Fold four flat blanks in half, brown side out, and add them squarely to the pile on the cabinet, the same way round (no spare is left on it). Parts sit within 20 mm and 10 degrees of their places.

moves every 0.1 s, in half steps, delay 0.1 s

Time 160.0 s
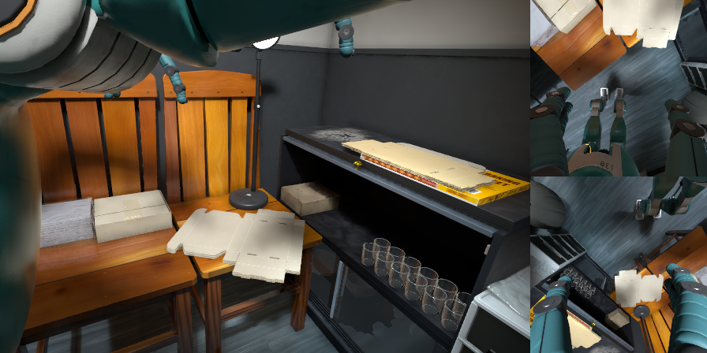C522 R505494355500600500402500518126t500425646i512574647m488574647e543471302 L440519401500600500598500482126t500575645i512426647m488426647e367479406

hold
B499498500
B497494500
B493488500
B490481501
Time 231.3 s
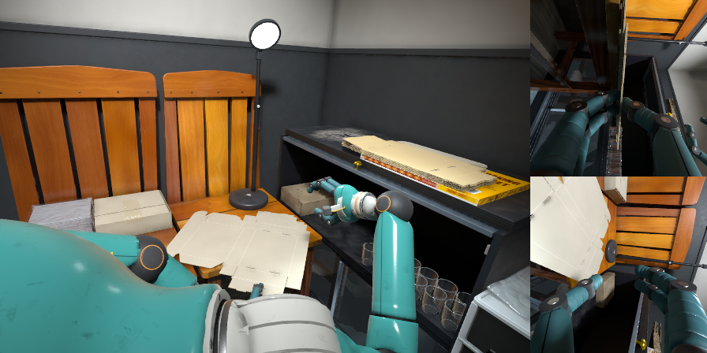C522 R537587428452534580476406526045t500468646i512530647m488530646e552616326 L502649409523499597499400500000t500509645i512495646m488495646e445589361

L498480499493500472500e480498525
L496470500490500458500e468500535
L492462504489500449500
L487460506488500446500
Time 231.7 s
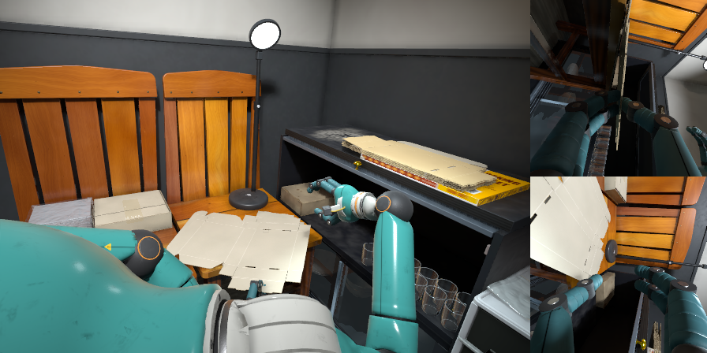C522 R537587428452534580476406526045t500468646i512530647m488530646e552616326 L502645409523500597480402505000t500509644i512496646m488496646e441589366

L483460505489500445500
L478464507489500445500
L476468508488500446500
L471470509486500446500
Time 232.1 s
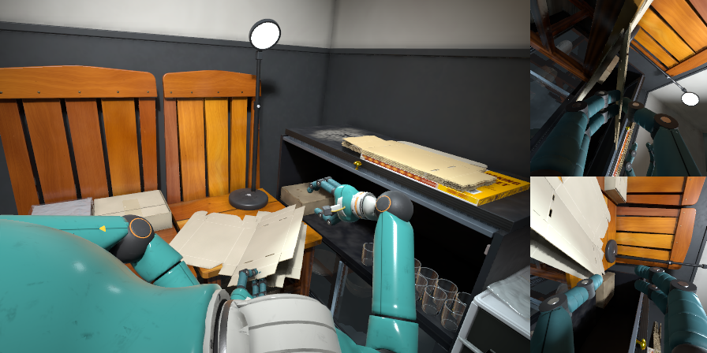C522 R537587428452534580476406526045t500468646i512530647m488530646e552616326 L498636410523500597442420513000t500509644i512496645m488496646e434585374

L467472507487500444500e459494530
L462476509489500445500e458496527
L460480511489500445500
L458486510486498446500
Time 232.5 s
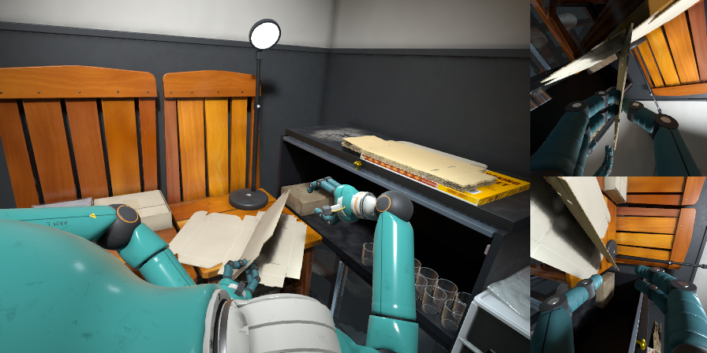C522 R537587428452534580476406525045t500468646i512530647m488530646e552616326 L491630412523500597414453520000t500509644i512496645m488496646e425584381

L460490511486500446500
L460494511489500445500e449514515
L459498508489500445500i500513494e451516512
L459506508486500446500e448522508
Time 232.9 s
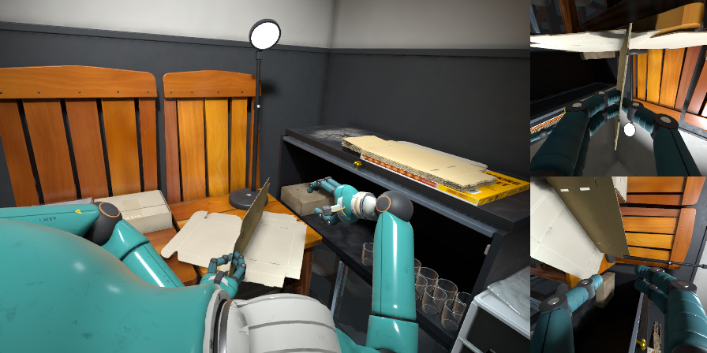C522 R537587428452534580476406526045t500468646i512530647m488530646e552616326 L482627414523500597403494522000t500509644i512496645m488496646e413586385

L460510511486500446500e445526505
L460514511487500444500e447528499
R497502501 L460518511487500444500e448528498
R488516504500496500500 L460522511488500446500e449530494
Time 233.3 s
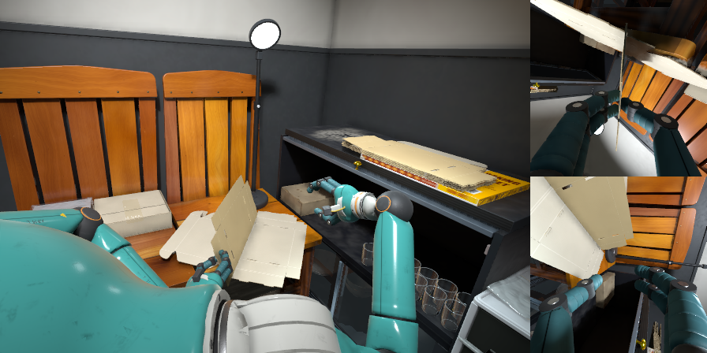C522 R537587428452534580476406526045t500468646i512530647m488530646e552616326 L473628416522500597409537521000t500509644i512496646m488496646e401591386

R475532510500494500500 L462526509486500446500e450532490
R463546514500492500500 L467528507486500446500i500515492e455530488
R456558516498490499500 L473528505486502446500e458528487
R454560515498488499500 L479516505483508449500e452514491
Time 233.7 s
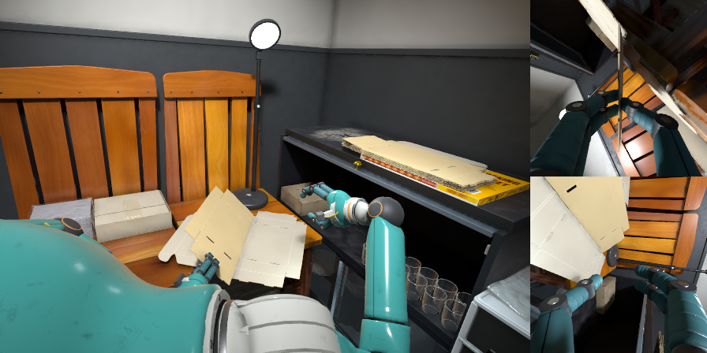C522 R532593430448534578475406525045t500468646i512530647m488530646e549618326 L465634418522501598433573515000t500509644i512495646m488497646e390597384

R457556512500488500500 L483504505480516450500e443498498
R457556512499488502500 L486498503479518452500e441492499
R454560515499488502500 L486498503479520452500e441492499
R453558517500488500500 L485496505480520450500e441490497
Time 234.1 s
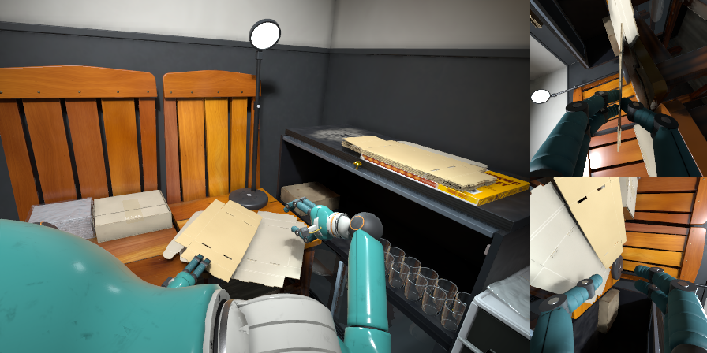C522 R522606433441535573473406523045t500468646i512530647m488530646e543622326 L461636419532504595467594507000t500509644i512496646m488496646e379599383

R454556515498490499500 L485498505478518451500e445490492
R452556514498490499500 L488496504478518451500e448490491
R457558514500488500500 L486498503479518452500e451494488
R466548511499490502500 L488500504483516460500e461496490
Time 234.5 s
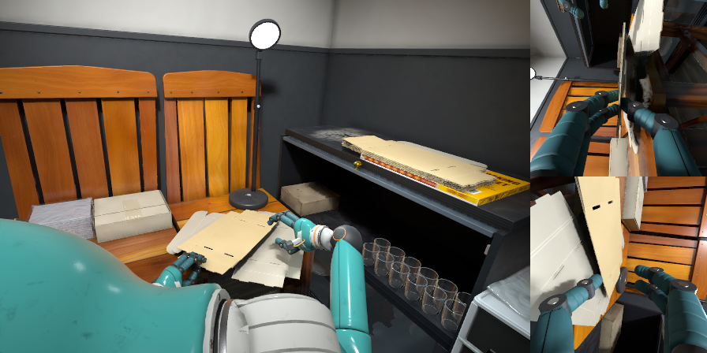C522 R511619436435535567471407521045t500468646i512530647m488530646e537625328 L458635420547504588504600493000t500509644i512496646m488496646e366597382

R474534507500494500500 L492498504488512470500e473496492
R486516503 L497498503495506485500
R497504501 L497498501500502496500
hold
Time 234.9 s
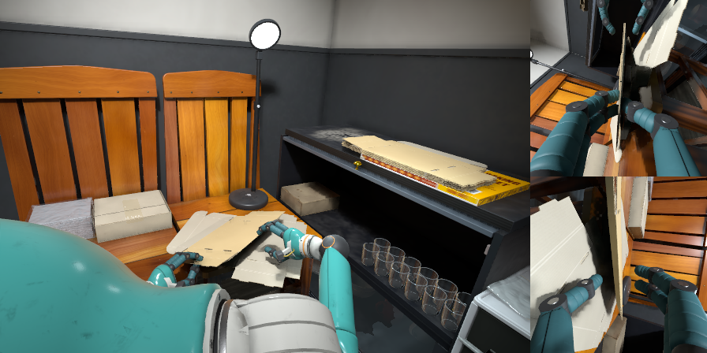C522 R505627438431535564470406519045t500468646i512530647m488530646e533626329 L456635420555501584525595483000t500509644i512496646m488496646e360596380

hold
R484508515499500504500t500504500i500496500m500496500
R468518529496500505500t500505500i500495500m500495500
R465520532t500505500i500495500m500495500
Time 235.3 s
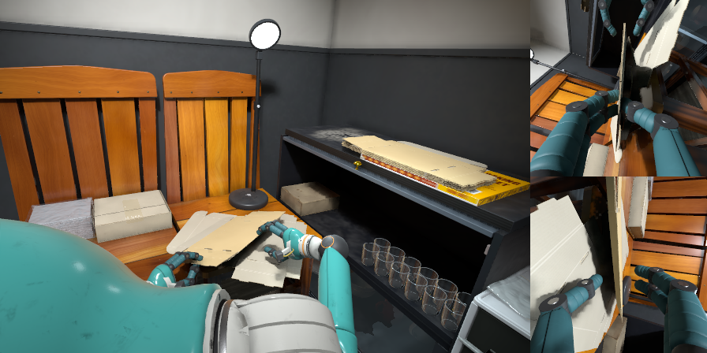C522 R504628439431535564471406520043t500469646i512529647m488530646e532626330 L456634420555500584525595483000t500509644i512496646m488496646e360596380

R472518528499502502500t500505500i500495500m500495500
R476516525t500505500i500495500m500495500
R477512521t500505500i500495500m500495500
R487506512t500505500i500495500m500495500
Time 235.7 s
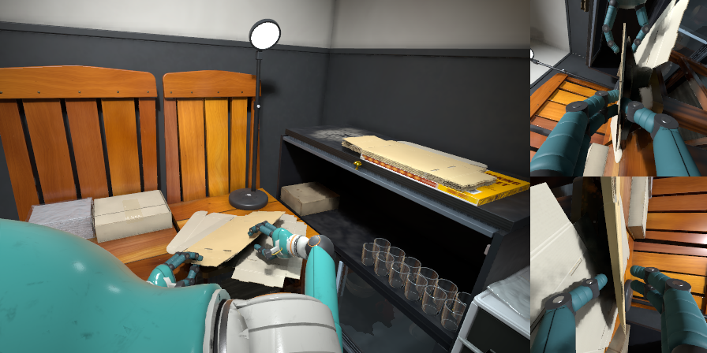C522 R497632445431534564473406521030t500476646i512523647m488523646e527624335 L456634420555501584525595483000t500509644i512496646m488496646e360596380

Rt500505500i500495500m500495500
Rt500505500i500495500m500495500
Rt500505500i500495500m500495500
Rt500505500i500495500m500495500
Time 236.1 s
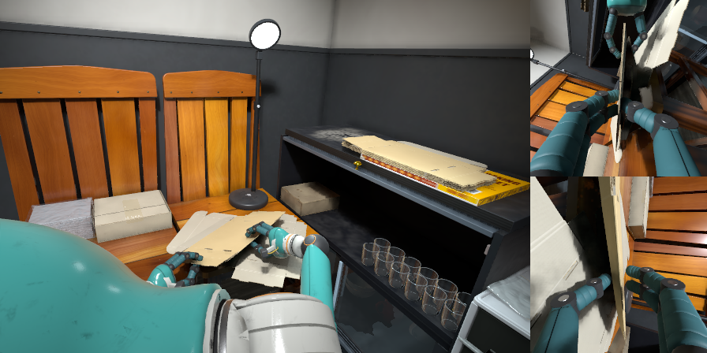C522 R496632447431534564473406521018t500482645i512517647m488517646e526624336 L456634420555501584525595483000t500509644i512496646m488496646e360596380

Rt500505500i500495500m500495500
Rt500505500i500495500m500495500
Rt500505500i500495500m500495500
Rt500501500i500499500m500499500
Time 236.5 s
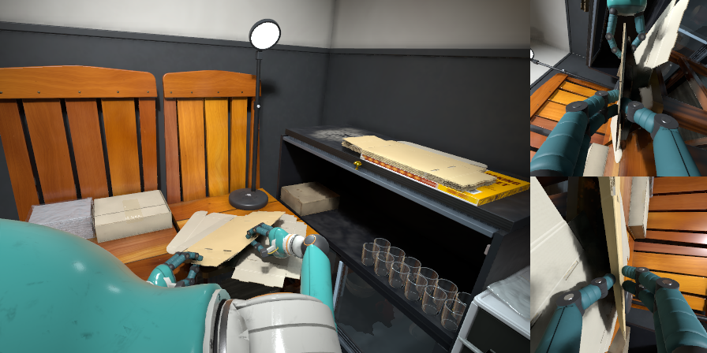C522 R496632447431534564473406521007t500488646i512512647m488512647e526624336 L456634420555501584525595483000t500509644i512496646m488496646e360596380

Rt500509496i500494497m500494497
Rt500517491i500487494m500488494
Rt500523487i500483491m500483491
Rt500520489m500484493
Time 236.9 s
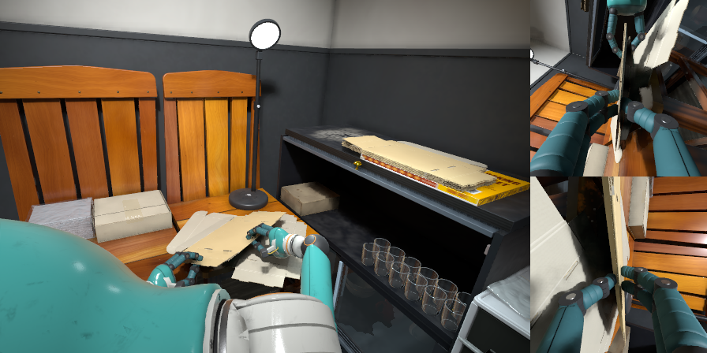C522 R496632447431534564473406521002t500491645i512509646m488510646e526624336 L456634420555501584525595483000t500509644i512496646m488496646e360596380

R500500500i500485493 L500500500498500499500
Ri500486494 Lt500484492i500510495m500514493
L498500499t500495497i500503498m500505498
Rt500519489 L496500494t500501500i500499500m500499500
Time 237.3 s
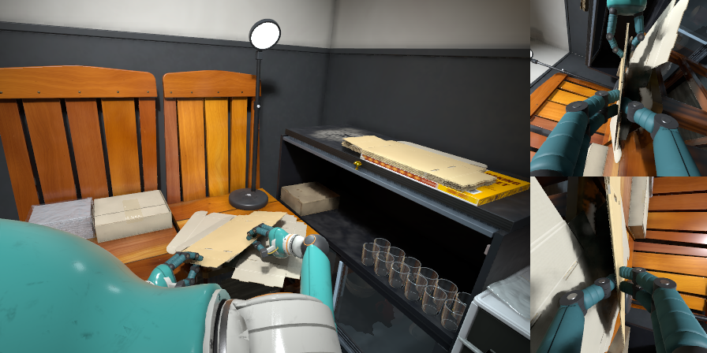C522 R496632447431534564473406521000t500492644i512507645m488507645e526624336 L456634420555501584525595482000t500509644i512496646m488496646e360596380

L486498480t500502500i500498500m500498500
L473498462t500503500i500497500m500497500
L468496450t500503500i500496500m500496500e473502488
R500496500502500501500 L468494450502500501500t500512500i500486500m500486500e474500488
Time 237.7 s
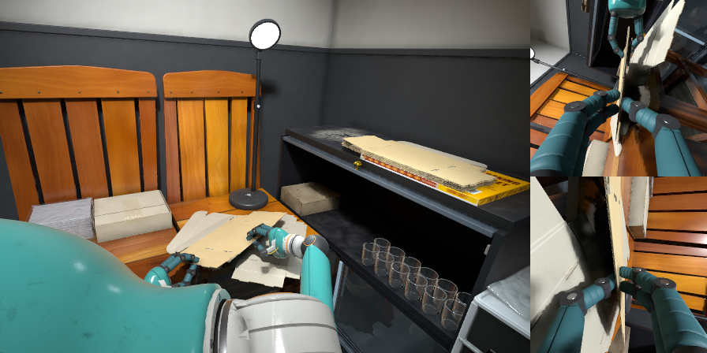C522 R496632447431534564473406521000t500492644i512507645m488507645e526624336 L453634416555501584526595482001t500512645i512494646m488493647e357596378

R497478497506504507500 L477494464504498508500t500517501i500480501m500481500e483498494
R495456492512508513500 L488492481506496517500t500513501m500483500e496496500
R496436488518512520500 L498490493510496525500i500490500m500490500e505492508
R497422486523516524500 L503490499512496530500t500502500e511490510
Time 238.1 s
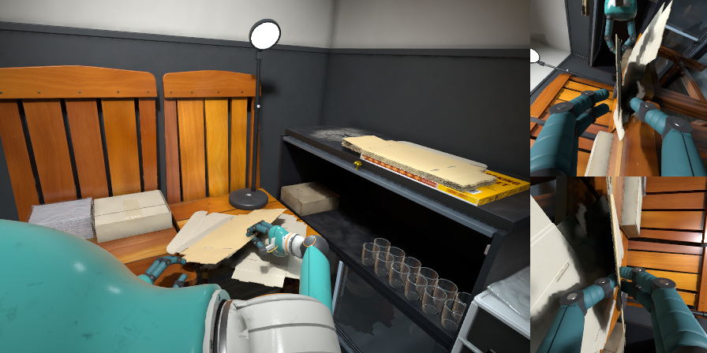C522 R495627446431527567479404517000t500493644i512507645m488508645e525626334 L448633408554503584519597484033t500527646i512477647m488477647e353596377

R499416485524518522500 L505490498512496532500e515490512
R503412486521518518500 L503488497512494532500i500499500e519490513
R507410488516520514500e468512488 L503488497512494532500
R510406491515524512500e468508494 L503488499512494532500
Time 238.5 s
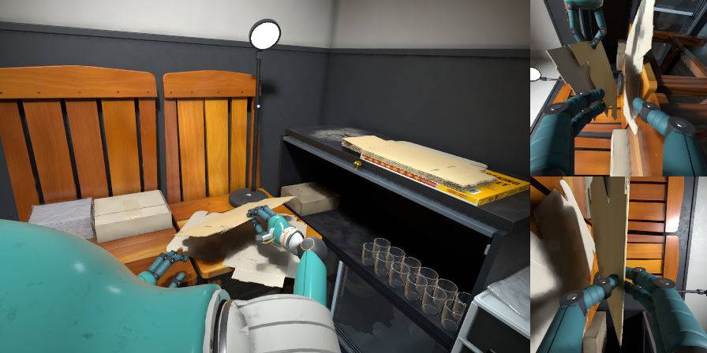C522 R495608443438505579495400503000t500493643i512508646m488508646e519631328 L448631407549508587496600494039t500529646i512473646m488472647e356594380

R509402488512526509500t500517491i500485493m500485493e468504501 L503488499512494532500
R509398488511526506500e464500512 L504488500512494532500
R509392488509528503500e457492524 L504488500511494534500
R509392488508528503500e451484535 L504488500511494534500
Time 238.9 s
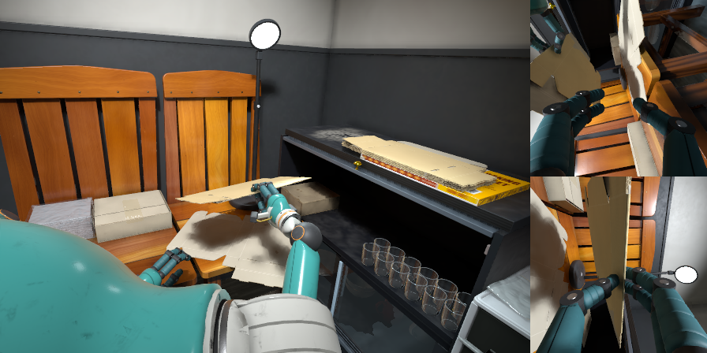C522 R498586441454494589501400494000t500493643i512508646m488508646e512632328 L449628407543511590471596502039t500529646i512473646m488472647e361592383

R510390489508528503500e445476544 L503488499512494532500
R512392492506530502500 L503490499512494532500
R512392492506532502500 L503490499512494532500
R514394492506532502500 L503490499512496532500
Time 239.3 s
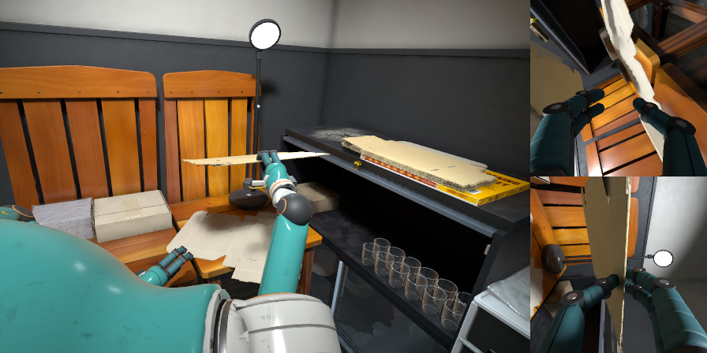C522 R501562439475489596501401489000t500493643i512508646m488508646e501627338 L449625407536513592448585508039t500529646i512473646m488472647e367590385

R524400494506536502500e446448554 L505490498512496532500
R540406496506540500500e447444551 L506490500511496534500e536488513
R563422504504546500500e461446543 L508490503509496533500e534484513
R581440511504552501500 L509488503509496533500e530484511
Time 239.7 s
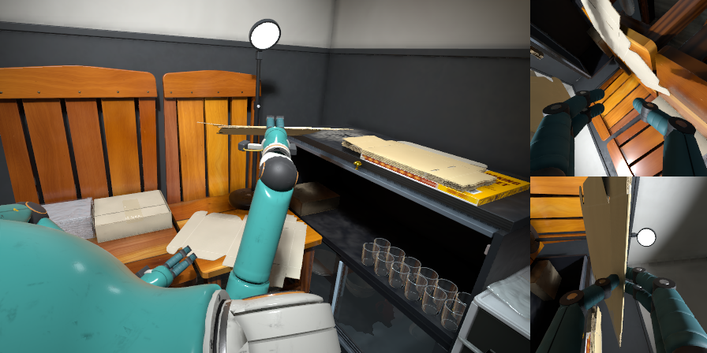C522 R507540437502484599499401484000t500494643i512508646m488508646e490615350 L450623407529514595428568513039t500529646i512473646m488472647e373588388

R594464518504554501500t500516491i500484492m500484492 L511490504506498534500e528482510
R602486523502554501500 L512492507502500535500e526478512
R604498526501552503500 L519492511498504533500e521470512
R603504527501550503500 L522492517494506532500e515466512
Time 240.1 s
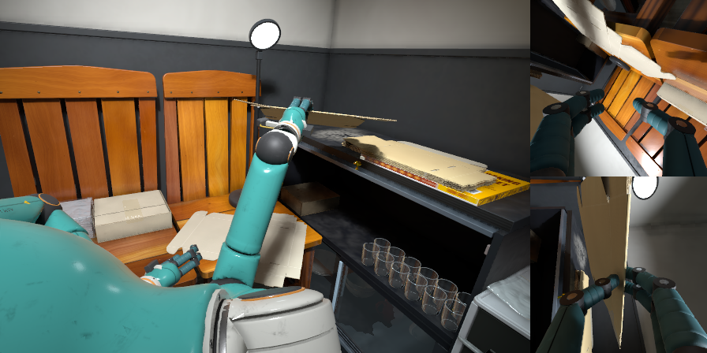C522 R528530441540483590494402484000t500494643i512508646m488508646e485606357 L452621408524516596412546515039t500529646i512473646m488472647e380584390

R604504526500548500500 L526494522487510523500e504462512
R604508526500548500500 L531498526481512516500
R604506526500550500500e529452532 L533500527477512511500
R603504527499550502500e549446535 L531502524474514507500
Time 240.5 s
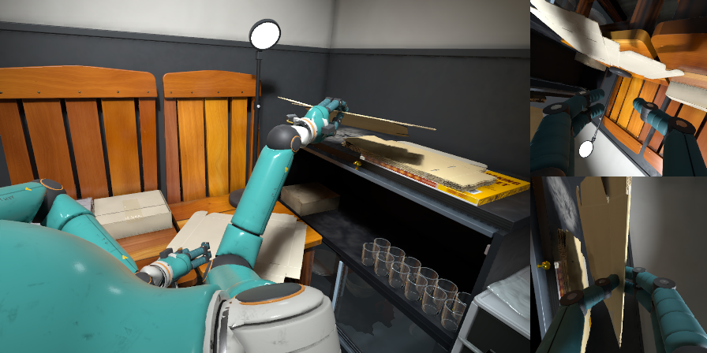C522 R552531446570483569490401486000t500494643i512508646m488508646e485597363 L458620413527529592406530518039t500529646i512473646m488472647e381576392

R600506529499548502500 L528504523475514505500
R596508529500546500500 L525502524477512504500
R584504521500538500500 L522500521480510503500
R563502513500528500500 L520500516484510503500
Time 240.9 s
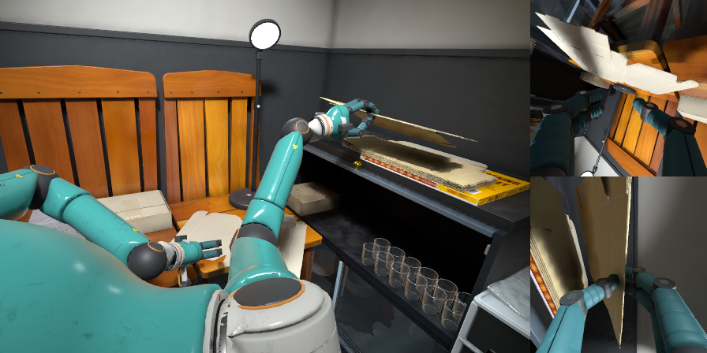C522 R574532451591484539487401491000t500494643i512508646m488508646e499584371 L465621418533547582407529521039t500529646i512473646m488472647e379569393

R536502507500516500500 L512500509491506501500
hold
R502500501t500515492i500483491
hold
